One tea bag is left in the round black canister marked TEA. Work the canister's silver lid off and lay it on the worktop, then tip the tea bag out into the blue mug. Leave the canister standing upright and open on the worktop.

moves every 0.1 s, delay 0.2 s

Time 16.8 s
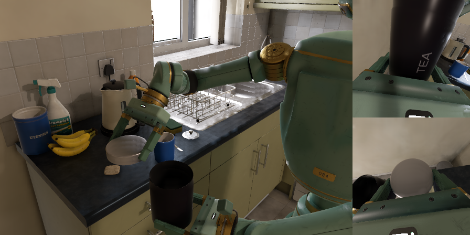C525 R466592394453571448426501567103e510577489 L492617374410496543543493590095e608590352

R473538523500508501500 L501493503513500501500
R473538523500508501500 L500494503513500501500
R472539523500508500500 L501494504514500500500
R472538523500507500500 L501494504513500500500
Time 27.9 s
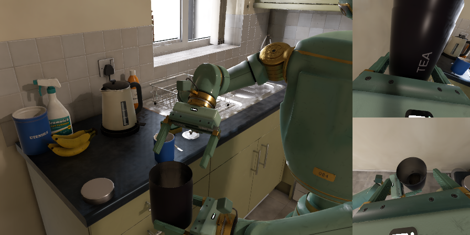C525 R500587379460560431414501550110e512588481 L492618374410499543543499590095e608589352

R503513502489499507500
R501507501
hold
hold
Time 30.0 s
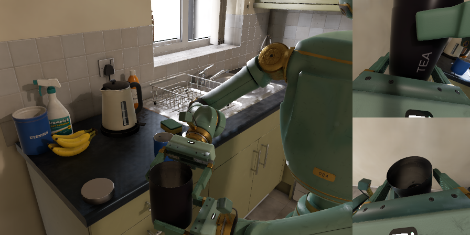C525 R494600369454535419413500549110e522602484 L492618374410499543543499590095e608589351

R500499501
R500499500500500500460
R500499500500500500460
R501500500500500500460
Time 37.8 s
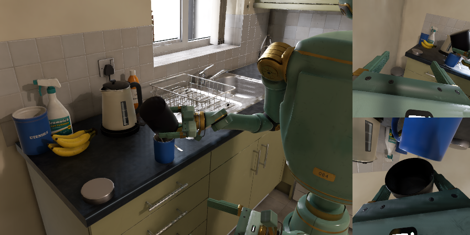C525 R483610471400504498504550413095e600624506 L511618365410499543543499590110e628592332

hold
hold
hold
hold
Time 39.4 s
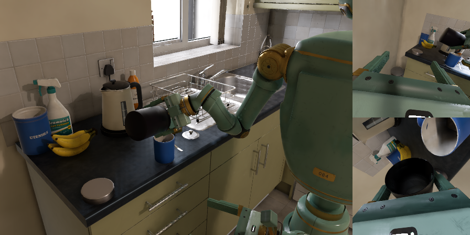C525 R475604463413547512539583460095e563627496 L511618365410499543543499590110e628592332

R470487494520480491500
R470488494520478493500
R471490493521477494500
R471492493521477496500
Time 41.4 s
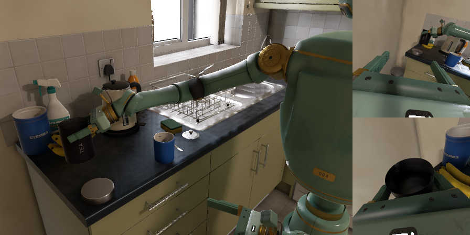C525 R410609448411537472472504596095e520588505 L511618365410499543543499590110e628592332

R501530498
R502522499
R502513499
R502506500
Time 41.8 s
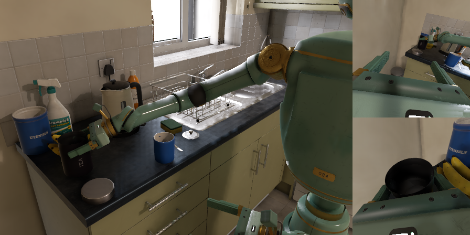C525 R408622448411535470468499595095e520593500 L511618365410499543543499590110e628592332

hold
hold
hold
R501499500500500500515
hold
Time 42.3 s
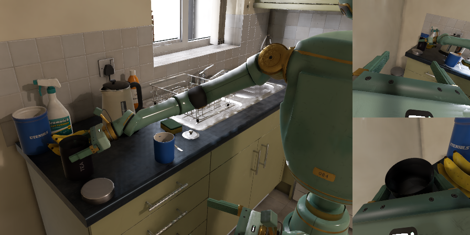C525 R408624448411535470468500595095e521595499 L511618365410499543543499590110e628592332

R500499500
hold
R503497501
R508491502
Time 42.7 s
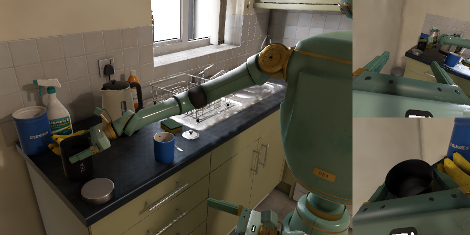C525 R408624448411535470468500595110e521595499 L511618365410499543543499590110e628592332

R514483505500500499500e506497519
R520475508501500497500
R524469509502500493500
R526464510504500488500
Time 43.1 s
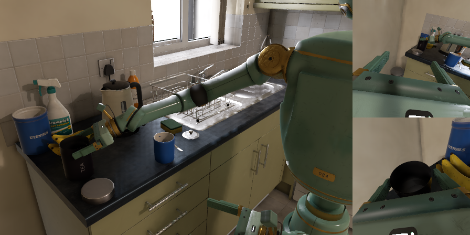C525 R412620449411536470468500595110e522594503 L511618365410499543543499590110e628592332

R532468511506500483500
R540477513507500480500
R547487515507500480500
R551493514506500482500
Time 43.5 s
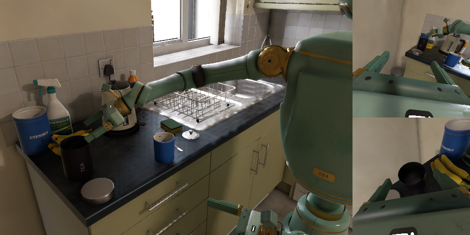C525 R424607453419553473469500595110e522579516 L511618365410499543543499590110e628592332

R554498514506499482500e507405507
R557500516506500481500e513416500
R557499519506501481500
R557499519506500481500
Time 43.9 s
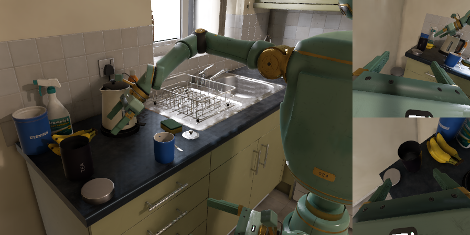C525 R448605459438575479468500595110e525538524 L511618365410499543543499590110e628592332

R553498518506500483500
R543498514505500486500
R529498509503500490500
R515500505
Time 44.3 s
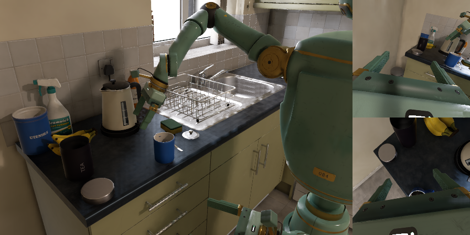C525 R468604465454588485469500595110e532522523 L511618365410499543543499590110e628592332

hold
hold
R500499500
hold
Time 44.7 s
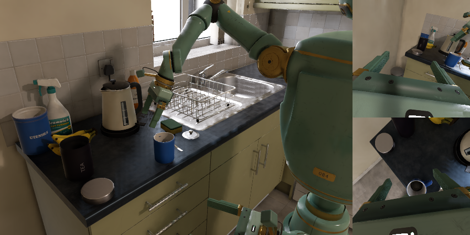C525 R473604467460590486469501595110e535517523 L511618365410499543543499590110e628592332

hold
hold
hold
hold
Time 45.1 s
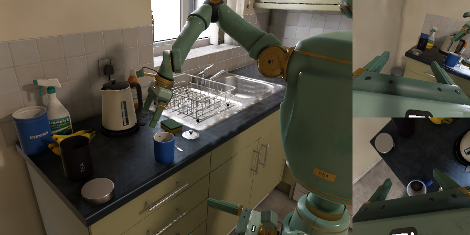C525 R473604467460591486469501595110e535517523 L511618365410499543543499590110e628592332

hold
hold
hold
hold
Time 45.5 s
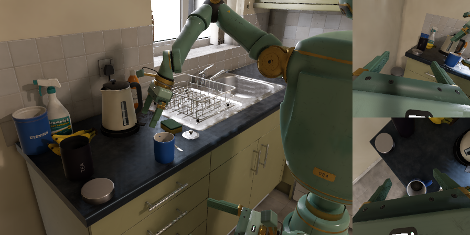C525 R473604467460591486469501595110e535517523 L511618365410499543543499590110e628592332

done
